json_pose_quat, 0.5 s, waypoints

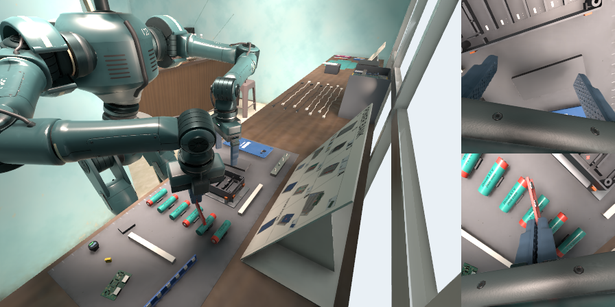R 487 -176 85, -21 14 -97, 60 80 -1, 2. L 430 45 71, 0 0 -100, -86 51 0, 100. Base. Camera 754 -465 462, -43 72 -54, 85 52 2
{"right": {"position": [0.487, -0.176, 0.085], "rotation": [0.121, -0.313, -0.941, -0.035], "gripper": 0.002}, "left": {"position": [0.430, 0.045, 0.071], "rotation": [0.001, -0.495, 0.869, -0.002], "gripper": 0.100}, "base": [0.000, 0.000, 0.000]}

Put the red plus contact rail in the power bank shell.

{"right": {"position": [0.422, -0.084, 0.086], "rotation": [0.171, -0.012, -0.985, -0.002], "gripper": 0.000}, "left": {"position": [0.427, 0.133, 0.063], "rotation": [0.000, -0.866, 0.501, 0.001]}, "base": [-0.001, 0.000, 0.000]}
